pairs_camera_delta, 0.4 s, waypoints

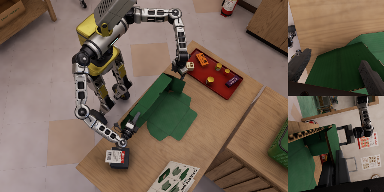R -34 114 1566, 48 -78 40, 3 -44 -90, 2. L 228 -148 1737, -5 44 90, 54 77 -35, 86. Base. Camera 2448, 5 -44 -90

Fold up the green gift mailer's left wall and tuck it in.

R: position x=+0 y=+1 z=+1 rotation rx=-0.3 ry=-0.4 rz=+0.1 grip=-2 | L: position x=-38 y=+57 z=-30 rotation rx=-0.4 ry=+1.8 rz=+3.0 grip=+5 | base forward=+0 left=+0 turn_left=+0.0
